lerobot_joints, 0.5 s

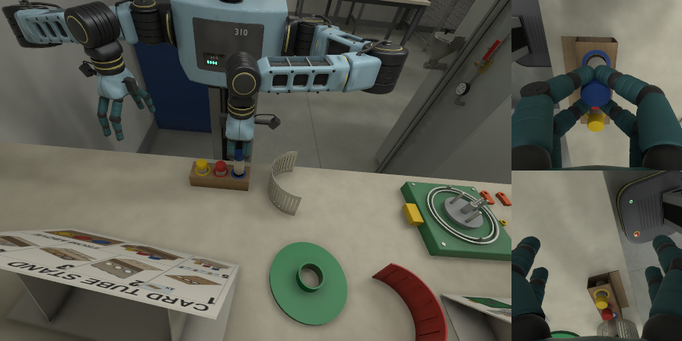R joints 87 70 -69 133 -78 103 83, 344 -233 169, 0 0 -100, -95 32 0, 110, tips 18 -63 131, 19 63 131, -19 63 131, -19 -63 131. L joints 100 31 -94 112 -82 88 80, 396 58 123, 0 0 -100, 100 -1 0, 0, tips 19 5 130, 19 -10 130, -19 -12 130, -19 9 130. Torso joints 672. Base. Camera 842 79 574, -66 4 -75, -3 100 8
{"right_j1.pos": 86.7, "right_j2.pos": 70.2, "right_j3.pos": -69.2, "right_j4.pos": 133.2, "right_j5.pos": -78.4, "right_j6.pos": 103.4, "right_j7.pos": 82.6, "right_grip.pos": 98, "right_thumb_x.pos": 18.5, "right_thumb_y.pos": -63.1, "right_thumb_z.pos": 130.9, "right_index_x.pos": 18.6, "right_index_y.pos": 62.8, "right_index_z.pos": 131.5, "right_middle_x.pos": -18.6, "right_middle_y.pos": 62.6, "right_middle_z.pos": 131.4, "right_ring_x.pos": -18.6, "right_ring_y.pos": -63.2, "right_ring_z.pos": 130.9, "left_j1.pos": 99.9, "left_j2.pos": 31.1, "left_j3.pos": -93.8, "left_j4.pos": 112.3, "left_j5.pos": -82.0, "left_j6.pos": 88.1, "left_j7.pos": 80.4, "left_grip.pos": 0, "left_thumb_x.pos": 19.4, "left_thumb_y.pos": 4.8, "left_thumb_z.pos": 129.6, "left_index_x.pos": 18.6, "left_index_y.pos": -9.9, "left_index_z.pos": 130.0, "left_middle_x.pos": -18.6, "left_middle_y.pos": -11.9, "left_middle_z.pos": 130.2, "left_ring_x.pos": -18.6, "left_ring_y.pos": 9.0, "left_ring_z.pos": 130.4, "t1.pos": 671.7, "forward.pos": 0.0, "left.pos": 0.0, "turn_left.pos": 0.0}

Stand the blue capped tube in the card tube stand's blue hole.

{"right_j1.pos": 86.7, "right_j2.pos": 70.2, "right_j3.pos": -69.2, "right_j4.pos": 133.2, "right_j5.pos": -78.4, "right_j6.pos": 103.4, "right_j7.pos": 82.6, "right_grip.pos": 98, "right_thumb_x.pos": 18.4, "right_thumb_y.pos": -63.0, "right_thumb_z.pos": 130.7, "right_index_x.pos": 18.6, "right_index_y.pos": 63.6, "right_index_z.pos": 131.2, "right_middle_x.pos": -18.6, "right_middle_y.pos": 63.3, "right_middle_z.pos": 131.0, "right_ring_x.pos": -18.6, "right_ring_y.pos": -63.2, "right_ring_z.pos": 130.6, "left_j1.pos": 99.2, "left_j2.pos": 31.0, "left_j3.pos": -94.3, "left_j4.pos": 112.3, "left_j5.pos": -82.8, "left_j6.pos": 87.5, "left_j7.pos": 80.5, "left_grip.pos": 0, "left_thumb_x.pos": 18.9, "left_thumb_y.pos": 0.2, "left_thumb_z.pos": 127.2, "left_index_x.pos": 18.6, "left_index_y.pos": -1.6, "left_index_z.pos": 126.6, "left_middle_x.pos": -18.6, "left_middle_y.pos": -1.7, "left_middle_z.pos": 126.0, "left_ring_x.pos": -18.6, "left_ring_y.pos": -1.8, "left_ring_z.pos": 125.8, "t1.pos": 671.7, "forward.pos": 0.0, "left.pos": -0.1, "turn_left.pos": 0.0}
